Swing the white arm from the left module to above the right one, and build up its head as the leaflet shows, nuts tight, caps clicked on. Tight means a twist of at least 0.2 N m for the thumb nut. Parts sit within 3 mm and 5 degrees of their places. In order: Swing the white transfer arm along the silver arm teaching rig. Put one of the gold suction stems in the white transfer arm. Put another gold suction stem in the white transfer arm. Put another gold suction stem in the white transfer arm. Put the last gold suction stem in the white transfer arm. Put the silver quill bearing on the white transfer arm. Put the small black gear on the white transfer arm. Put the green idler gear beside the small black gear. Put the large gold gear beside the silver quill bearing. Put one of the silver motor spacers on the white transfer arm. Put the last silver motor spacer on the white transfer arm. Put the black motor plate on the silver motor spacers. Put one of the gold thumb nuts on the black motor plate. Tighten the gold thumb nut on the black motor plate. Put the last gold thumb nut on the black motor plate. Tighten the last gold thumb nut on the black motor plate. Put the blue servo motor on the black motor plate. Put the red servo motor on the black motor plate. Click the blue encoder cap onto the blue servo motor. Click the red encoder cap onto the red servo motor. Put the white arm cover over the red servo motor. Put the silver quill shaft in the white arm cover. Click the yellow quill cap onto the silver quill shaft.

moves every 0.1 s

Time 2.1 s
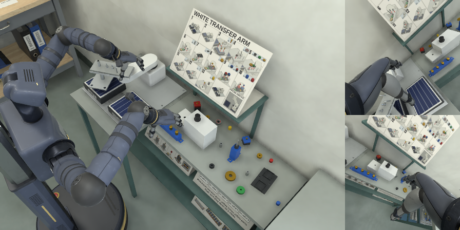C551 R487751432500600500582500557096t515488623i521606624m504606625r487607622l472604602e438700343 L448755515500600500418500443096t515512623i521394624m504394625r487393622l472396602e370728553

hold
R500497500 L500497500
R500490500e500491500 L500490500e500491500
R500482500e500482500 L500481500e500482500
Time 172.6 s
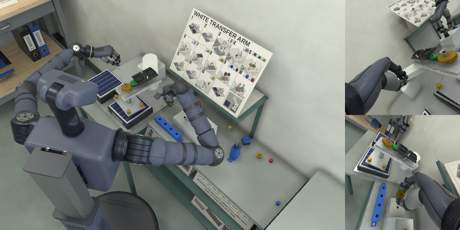C551 R490785498500600499459501591019t516529624i524563625m507563625r490543556l478542551e536778420 L422779561551586508415552487000t515459624i523450625m507450625r490459561l478460555e324765500

R463482537501494500500
R466482538501495500500
R468483540501495500500
R469484542501495500500t500516495m499491496
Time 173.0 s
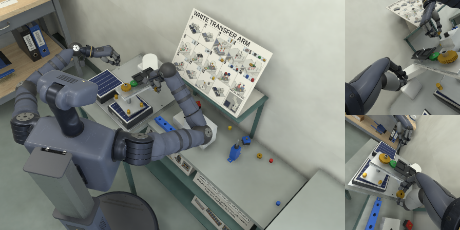C551 R475777515501600500452501588019t516529624i524563625m507563625r490543556l478542551e526777445 L422779561551586508415552487000t515459624i523450625m507450625r490459561l478460555e324765500

R470485543501495501500
R471486544501495501500
R472488545501495500500
R475492544501496500500
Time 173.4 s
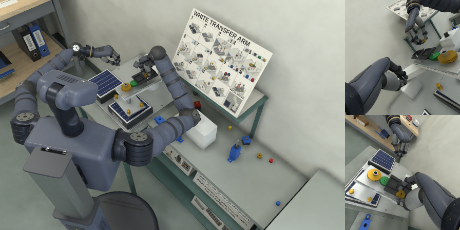C551 R463771534500600499445501583019t515529624i524563625m506563625r490543556l478542551e512770463 L422779561551586508415552487000t515459624i523450625m507450625r490459561l478460555e324765500

R478498541501497500500
R483504532501498500500
R492508517
R499509505501499501500
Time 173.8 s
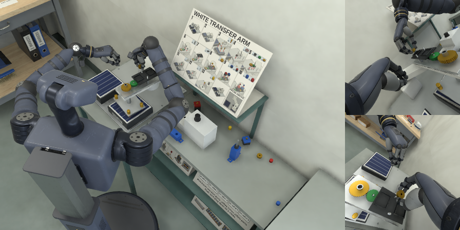C551 R455772548501600499442501581019t515529624i524563625m506563625r490543556l478542551e503766471 L422780561551586508415552487000t515459624i523450625m507450625r490459561l478460555e324765500

hold
hold
hold
hold
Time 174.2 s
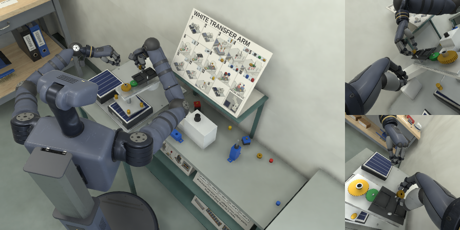C551 R455774548500600500441500581019t515529624i524563625m506563625r490543556l478542551e503767470 L422779561551586508415552487000t515459624i523450625m507450625r490459561l478460555e324765500

R500503500502501498500
R501505499503500497500
R500504499502500498500
R500503500
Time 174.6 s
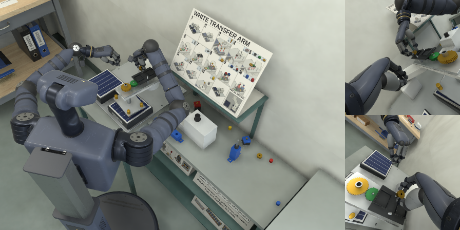C551 R456775548503600503442500581019t515529624i524563625m506563625r490543556l478542551e504768470 L422779561551586508415552487000t515459624i523450625m507450625r490459561l478460555e324765500

R500502500
R500502500
R500502500
R500503500
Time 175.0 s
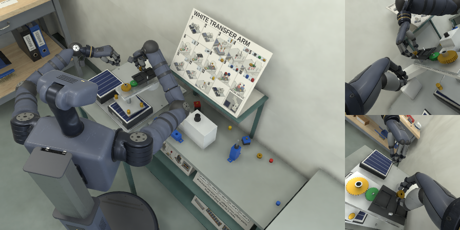C551 R456776548503600503442500581019t515529624i524563625m506563625r490543556l478542551e504768469 L422779561551586508415552487000t515459624i523450625m507450625r490459561l478460555e324765500

R500504500
R500504499
hold
R500501500
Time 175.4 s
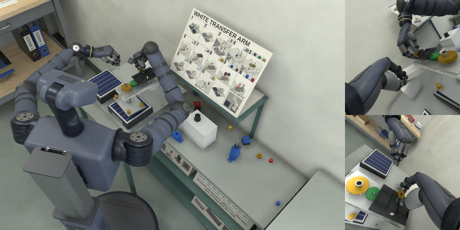C551 R456778548503600503442500581019t515529624i524563625m506563625r490543556l478542551e504769469 L422779561551586508415552487000t515459624i523450625m507450625r490459561l478460555e324765500

hold
hold
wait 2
R500503500
R500506499
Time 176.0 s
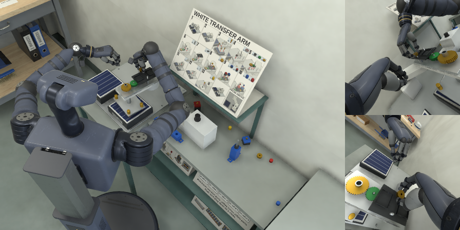C551 R456778548503600503442499581019t515529624i523563625m506563625r490543556l478542551e504770469 L422779561551586508415552487000t515459624i523450625m507450625r490459561l478460555e324765500

R500505499
hold
R499500500
hold
Rt501512497i499496499m500493497 L500501498500501500500
